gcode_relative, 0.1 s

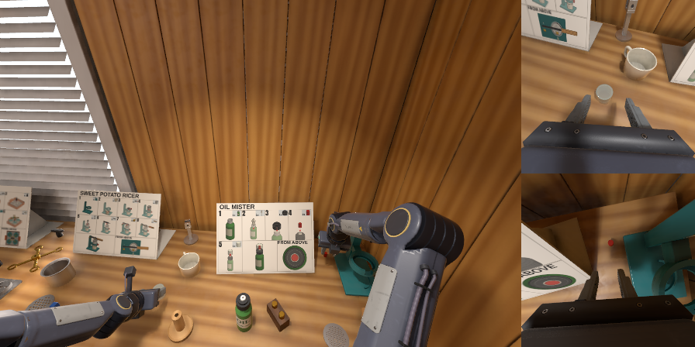R 469 -548 108, 25 -15 -96, -58 -81 -2, 34. L 609 117 90, 66 -25 -71, -34 -94 1, 63. Base. Camera 56 -41 779, 80 -38 -46, -43 -90 0

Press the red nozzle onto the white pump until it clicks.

T1 G91 G1 X11.3 Y-11.7 Z-11.3 A-0.7 B-0.6 C2.5 S34.4
T2 G91 G1 X0.4 Y0.7 Z0.0
